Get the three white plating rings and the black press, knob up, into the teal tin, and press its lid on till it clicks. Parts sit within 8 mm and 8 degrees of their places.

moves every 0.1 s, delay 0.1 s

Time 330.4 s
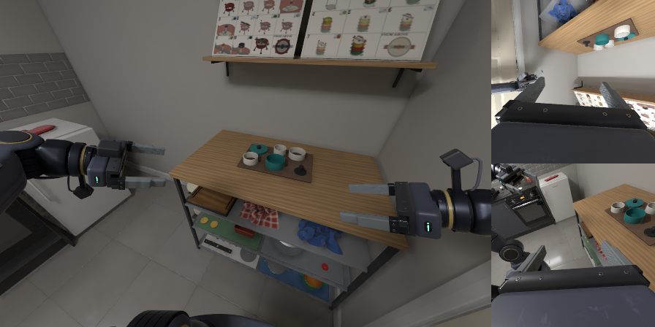C536 R553572314425543550560514578110e573544210 L446562334585537537464489593110e424545239

hold
B501501497
B502505490
R500500500 L500500500 B505510479
B508515467
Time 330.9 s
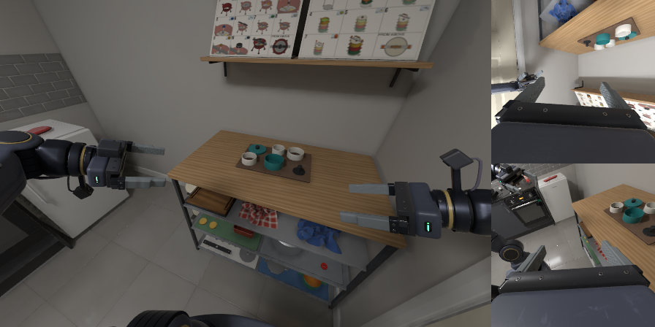C536 R553572314425543550560514578110e573545210 L446562334585537537464489593110e423545239

B511520458
B513524448
B515527441
B517530434
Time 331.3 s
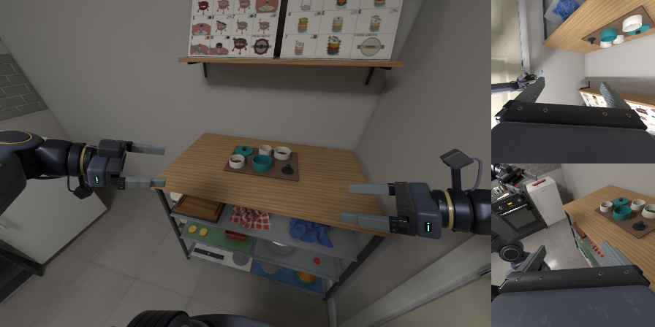C536 R553572314425543550560514578110e573544210 L446562334585537537464490593110e424545239

B520534426
B521536422
B521537419
B521537418
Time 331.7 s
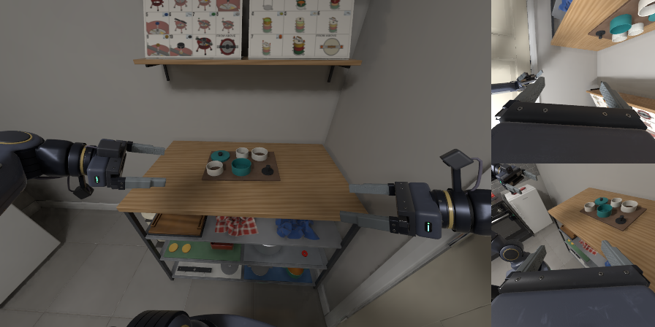C536 R553572314425543550560514578110e576544211 L446563334585537537464490593110e426545235

B522537419
B522537419
B520534424
B519532428
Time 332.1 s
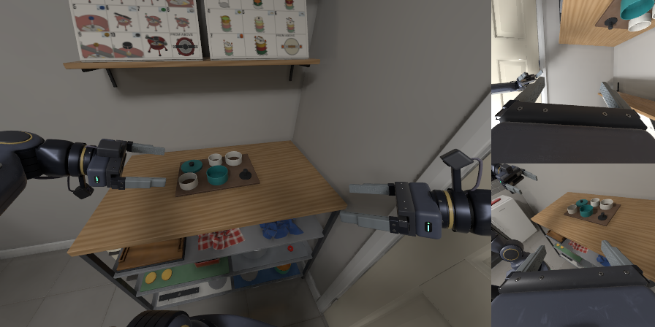C536 R553572314425543550560514578110e576544211 L446562334585537537464490593110e426545235

B518531432
B515528441
B513524448
B510519458
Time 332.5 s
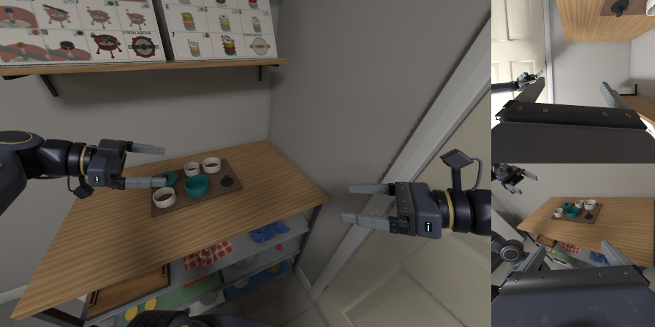C536 R553572314425543550561514578110e575544210 L446563334585537537464490593110e425545237

B508515468
B505510478
B502505490
hold
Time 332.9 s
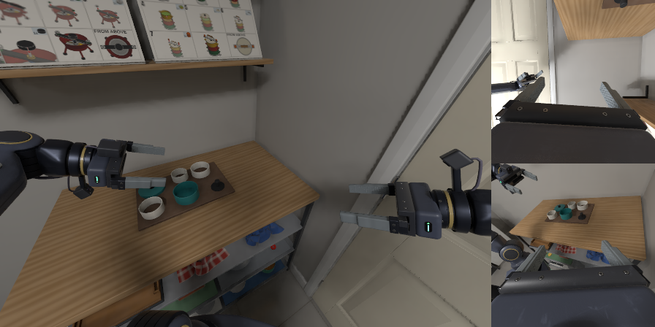C536 R553572314425543550560514578110e574544210 L446562334585537537464490593110e424545239

hold
hold
hold
L499505508504501505460
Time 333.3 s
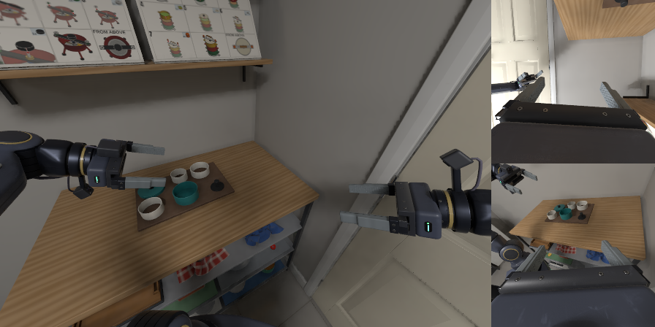C536 R553572314425543550560514578110e573544210 L446562334585537537464490593110e424545239

L499512517508503510460
L498521531513505518460
L496527541518507524500
L496531547519509527500
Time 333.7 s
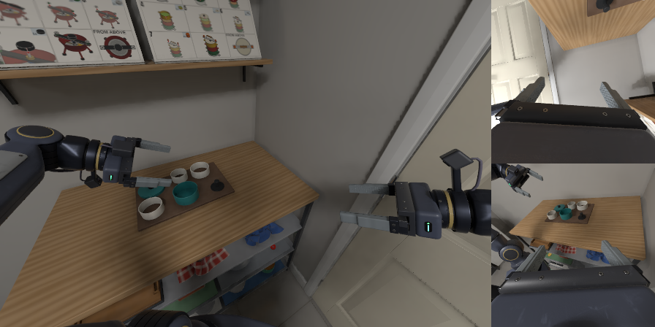C536 R553572314425543550561514578110e573544210 L445572348576552540479461590088e423543248

L495533549519511529460
L495533550518513530467
L494532548517514530500
L494533550516516531500
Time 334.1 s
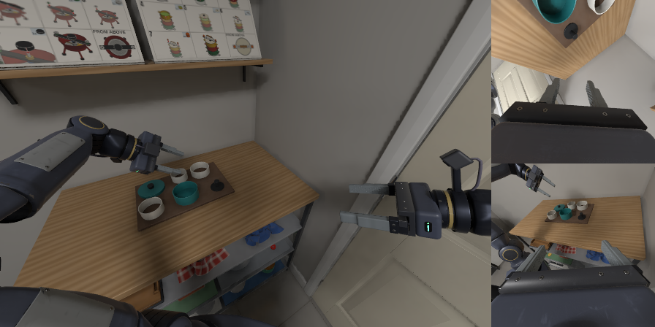C536 R553572314425543550561514578110e573545210 L443586369557570542519439577048e424541266

L494531548513517530500
L495532549511519531500
L494532549510519531500
L494531549508520530500
